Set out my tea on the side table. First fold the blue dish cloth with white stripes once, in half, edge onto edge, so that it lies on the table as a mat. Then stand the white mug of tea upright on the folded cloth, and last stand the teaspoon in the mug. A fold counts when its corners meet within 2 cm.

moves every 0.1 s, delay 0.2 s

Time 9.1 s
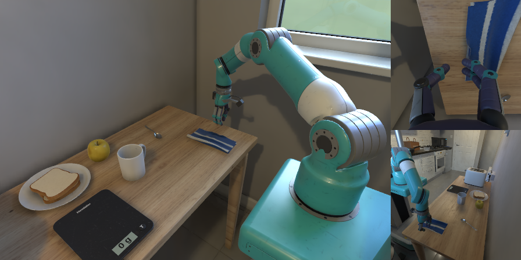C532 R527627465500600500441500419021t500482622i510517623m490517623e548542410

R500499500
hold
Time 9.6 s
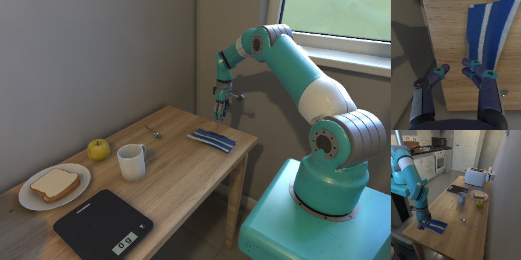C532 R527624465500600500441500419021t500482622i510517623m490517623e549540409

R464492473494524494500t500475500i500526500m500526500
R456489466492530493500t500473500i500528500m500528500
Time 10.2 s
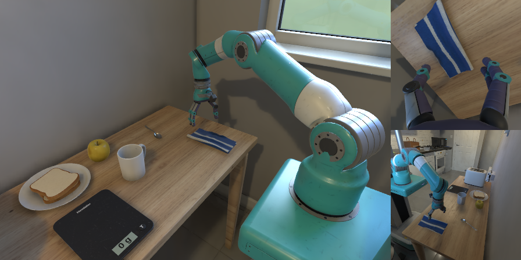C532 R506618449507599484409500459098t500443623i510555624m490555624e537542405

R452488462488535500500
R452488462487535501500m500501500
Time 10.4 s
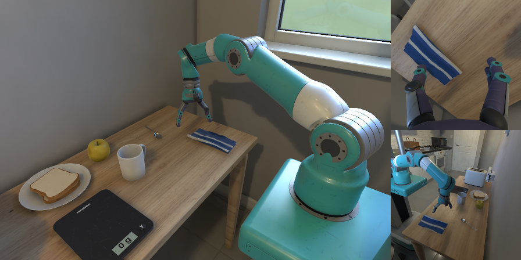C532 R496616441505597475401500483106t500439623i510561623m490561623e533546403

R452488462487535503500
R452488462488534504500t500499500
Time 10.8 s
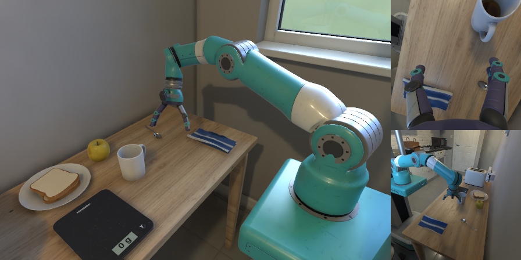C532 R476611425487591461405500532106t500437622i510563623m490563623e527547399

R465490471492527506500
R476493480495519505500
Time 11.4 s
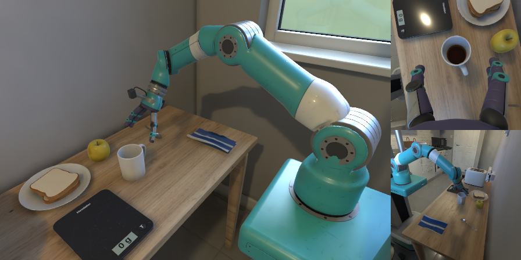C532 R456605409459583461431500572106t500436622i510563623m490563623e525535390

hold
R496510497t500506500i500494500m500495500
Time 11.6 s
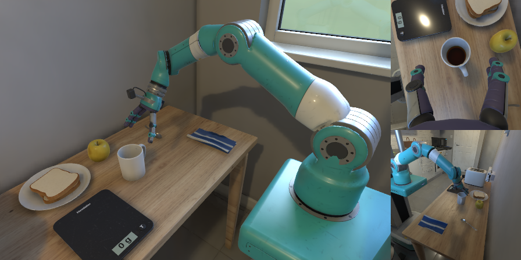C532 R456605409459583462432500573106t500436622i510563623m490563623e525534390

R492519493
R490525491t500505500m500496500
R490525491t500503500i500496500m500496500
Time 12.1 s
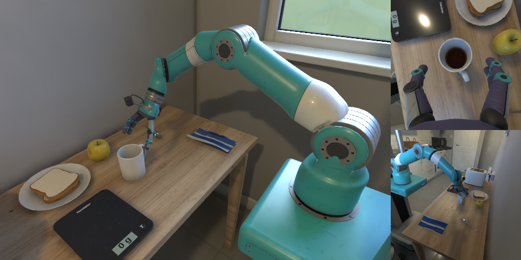C532 R453612406459583462432500573101t500442622i510557623m490558623e522538389

R490525491t500508502i500494501m500494501
R492521492t500498499i500501499m500501499
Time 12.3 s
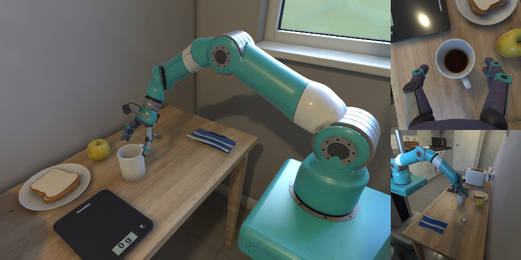C532 R452616405459583461432500573098t500443622i510556623m490556624e520541389

R495513495t500505501i500495501m500496501
Rt500496498i500503499m500503499
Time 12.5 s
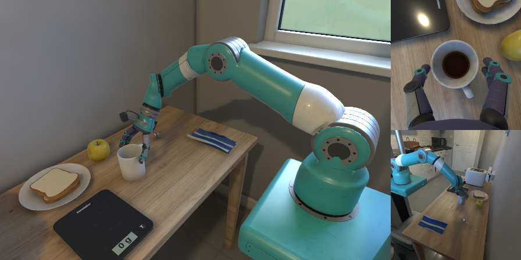C532 R449623403459583461432500573092t500447623i510553624m490553624e518544389

hold
Rt500496499
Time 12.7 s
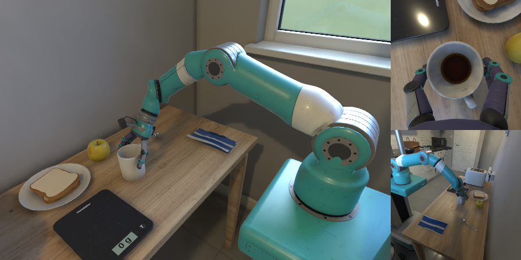C532 R448626401459583461432500573090t500448623i510552624m490552624e517547389

Rt500504500i500497500m500497500
Rt500514500i500488500m500489500
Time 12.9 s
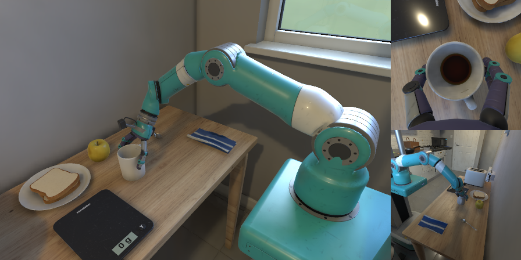C532 R448626401459583462432500573092t500446623i510553624m490553624e517547389

Rt500513500m500489500
Ri500489500m500489500
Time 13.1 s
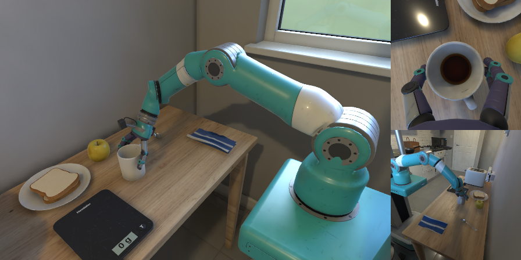C532 R448626401459583462432500573093t500446622i510553623m490554623e517547389

Rt500494500i500489500m500489500
Rt500499501i500496500m500496500
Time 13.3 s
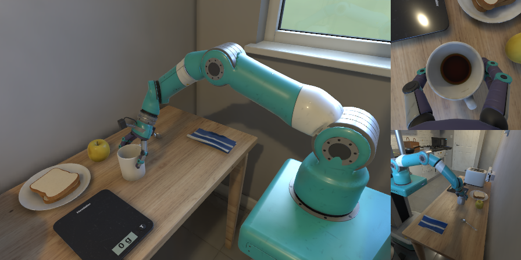C532 R448626401459583462432500573076t500455622i510545623m490546623e517547389

Rt500518500i500487500m500486500
Rt500537495i500479498m500479498
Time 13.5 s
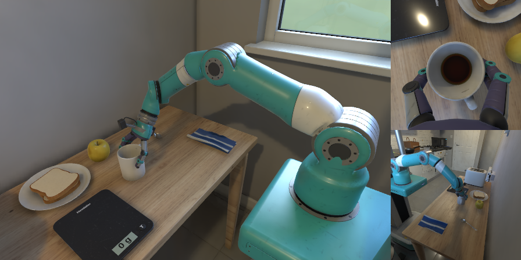C532 R448626401459583462432500573073t500454622i510541623m490543623e517547389

Rt500540492i500474496m500473496
Rt500539492i500468494m500468494
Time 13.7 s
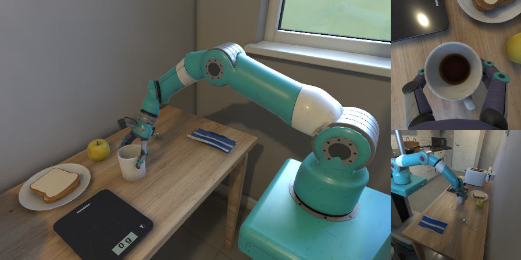C532 R448626401459583462432500573072t500453623i510539623m490541623e517547389

Rt500540490i500467493m500467494
hold
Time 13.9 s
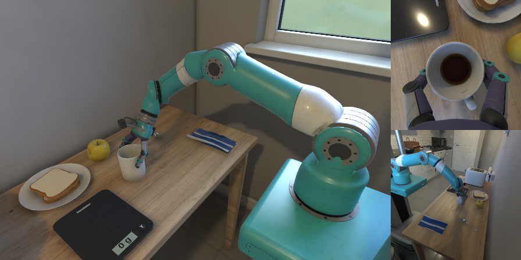C532 R448626401459583462432500573070t500457623i510540623m490541623e517547389

Rt500539490
R500498501
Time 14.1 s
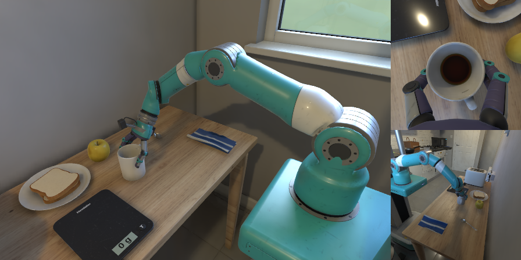C532 R448626401459583462432500573069t500457622i510540623m490541623e517547389

R501490500
R503480500
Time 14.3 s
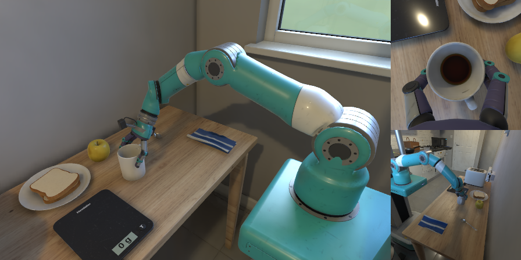C532 R448626401459583462432500573069t500457622i510540623m490541623e517547389

R511475504
R520476511
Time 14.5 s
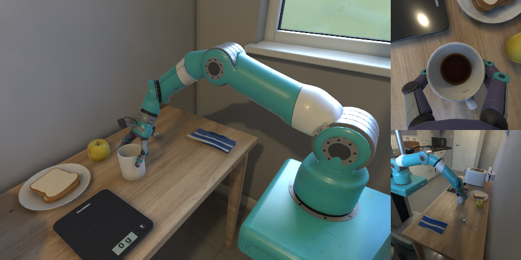C532 R448626401459583462432500573069t500457622i510540623m490541623e517546388

R529484520
R536492526
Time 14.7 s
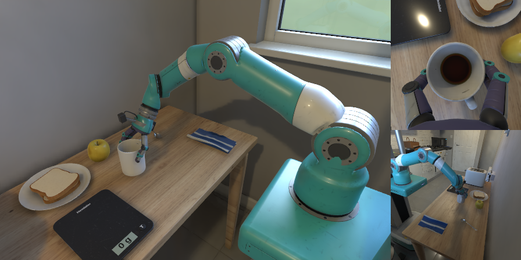C532 R450620402459583462432500573069t500457622i510540623m490541623e519542388

R540497529
R541499529
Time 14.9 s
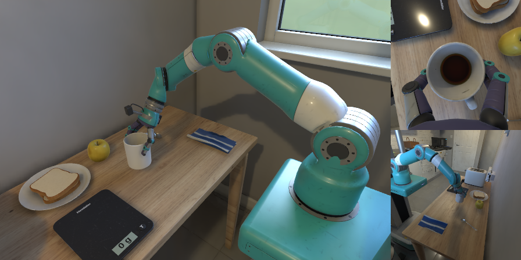C532 R455616406459583462432500573069t500457622i510540623m490541623e523538390

R541499529
R540499530
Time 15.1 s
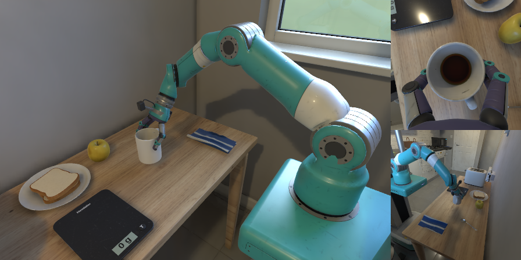C532 R463616412458582462432500573069t500457622i510540623m490541623e527536393

R541499530
R540499529
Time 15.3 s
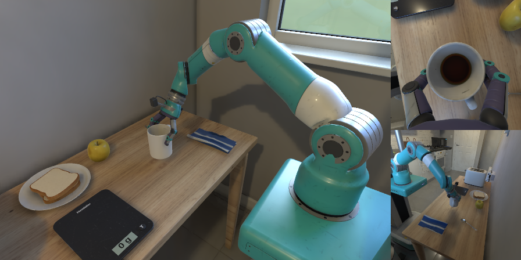C532 R472616418458582462432500573069t500457622i510540623m490541623e532534396

R540499529
R540499529
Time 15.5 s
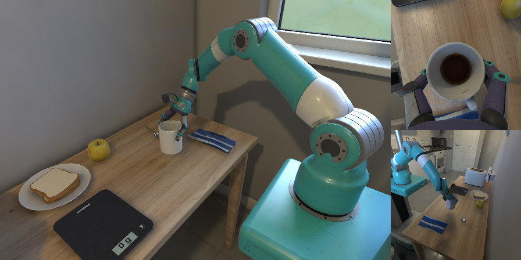C532 R480616424458582462432500573069t500457622i510540623m490541623e536534400

R541499529
R541499529
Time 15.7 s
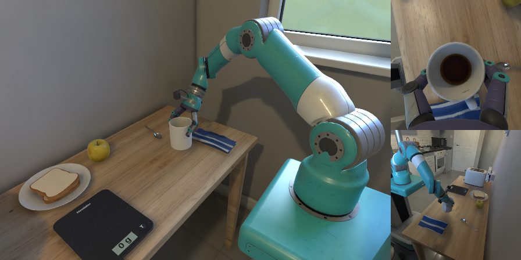C532 R489616430458582462432500573069t500457622i510540623m490541623e541535403

R540499530
R539500529
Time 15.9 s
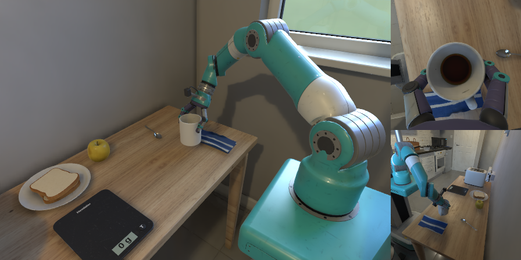C532 R497616436459582461432500573069t500457622i510540623m490541623e545536406

R534505525
R526512519
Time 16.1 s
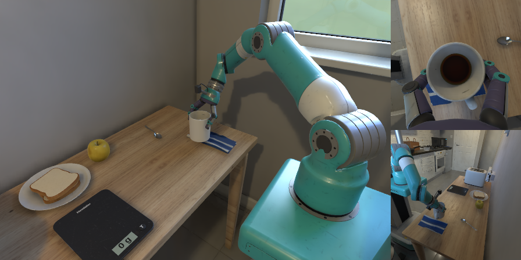C532 R506616442459582461432500573069t500457622i510540623m490541623e550539409

R514518510
R505520504
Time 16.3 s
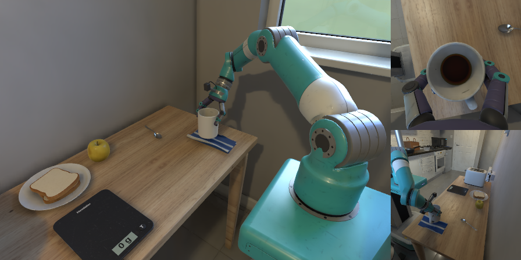C532 R514616448459582461432500573069t500457622i510540623m490541623e554542412

R501516500
R500510500
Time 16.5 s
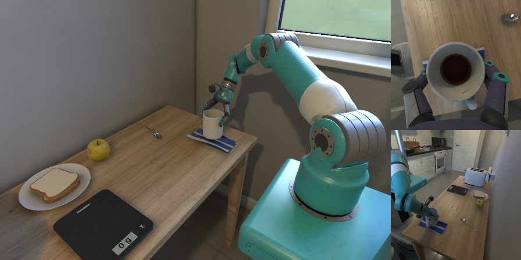C532 R517619450459582461432500573069t500457622i510540623m490541623e556546414

hold
R500500500
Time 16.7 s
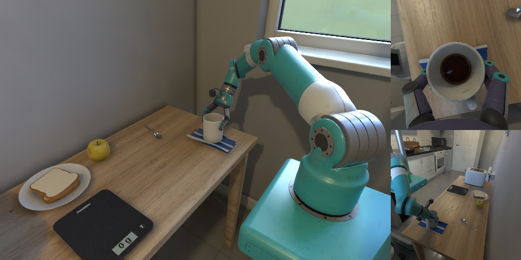C532 R517624450459583461432500573069t500457622i510540623m490541623e555548415

hold
hold
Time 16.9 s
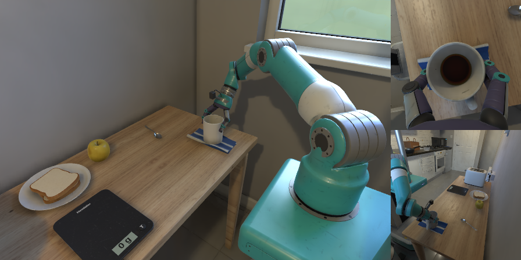C532 R517625450459583461432500573069t500457622i510540623m490541623e555549415

R500500500t500535493i500472495m500471495
Rt500530496i500479498m500478498
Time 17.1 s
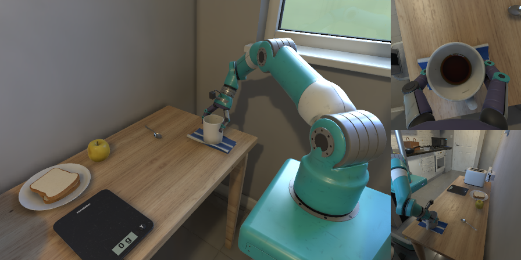C532 R517625450459583461432500573069t500457622i510540623m490541623e555549415

Rt500511503i500494503m500493503
Rt500492504i500507503m500509503
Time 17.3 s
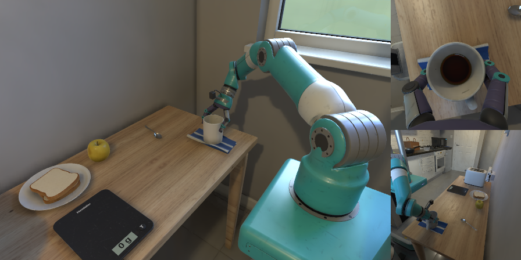C532 R517626450459583462432500573069t500457622i510540623m490541623e555549415

Rt500480500i500519499m500517500
Rt500481498i500518498
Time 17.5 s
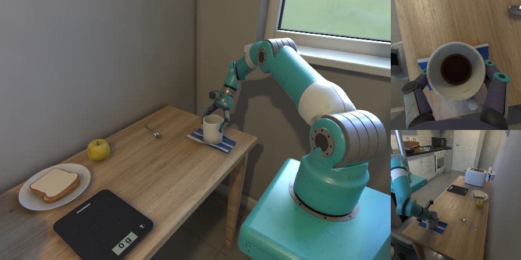C532 R517626450459583462432500573071t500458622i510542624m490543624e555549415

Rt500489498i500514498m500512498
Rt500495499i500507499
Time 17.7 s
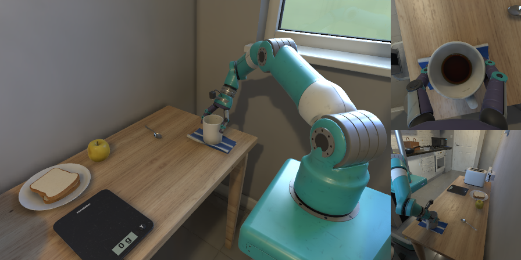C532 R517625450459583462432500573085t500450625i510548626m490550626e555549415

Rt500496499m500503499
R500498501t500503499i500496499m500497499
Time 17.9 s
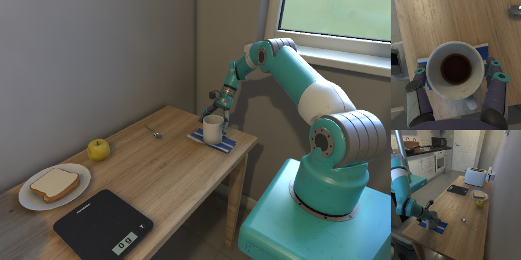C532 R517626450459583462432500573106t500439623i510560624m490559624e555549415

R505486505t500511500i500488500m500489500
R510473509t500512500m500489500
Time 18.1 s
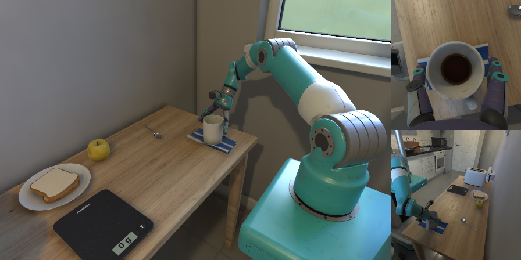C532 R517626450459583462432500573106t500437623i510563624m490562624e555549415

R514464513t500510499i500490499m500490499
R511462514500502498500t500507499i500490499m500490499
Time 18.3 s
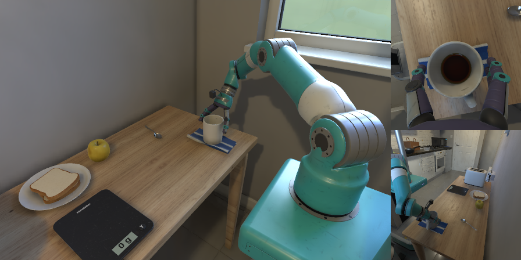C532 R518623451459583462432500573101t500442623i510557624m490557624e556548415

R491473513502509490500t500506500i500489496m500490496
R468489511505517481500t500505500i500490493m500490493
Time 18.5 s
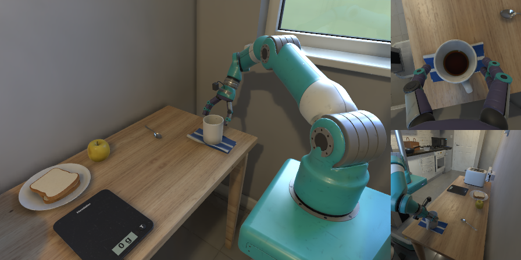C532 R521616454459583462432500573087t500449623i510550624m490550624e558547415

R448506507509525478500t500506497i500494494m500494494
R438517505512530480500t500507494i500497496m500497496
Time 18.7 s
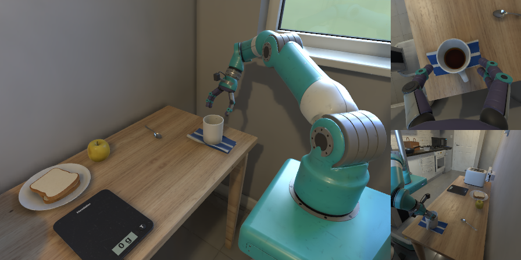C532 R521610457462585465436503577076t500453622i510543622m490543622e557546414

R434522504516533486500t500503499i500498499m500498499
R432524504518534492500t500512502i500490498m500490498
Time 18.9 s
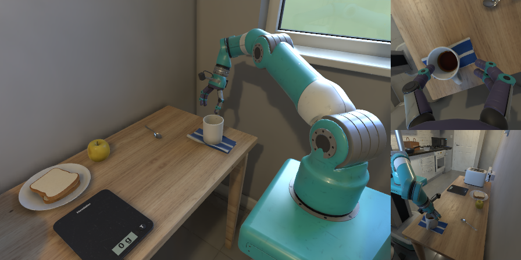C532 R511610459471593475450508587067t500456622i510537618m490537618e549545412

R432523503518533501500t500502497i500501500m500500499
R435523503517531508500t500506499i500497500m500497500
